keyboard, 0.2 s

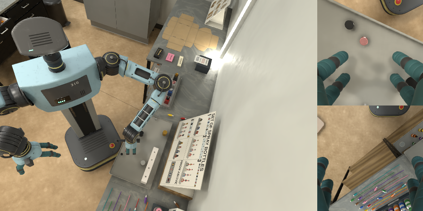R -370 800 188, 0 100 0, 85 0 52, 112, tips 19 -66 131, 19 66 131, -19 66 131, -19 -66 131. L -24 1143 363, 0 100 1, -6 -1 100, 60, tips 18 38 131, 19 -38 131, -19 -39 131, -19 39 131. Base. Camera 1198, 11 86 50, 99 -13 0

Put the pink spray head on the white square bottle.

L> a4 f9 s5 e3
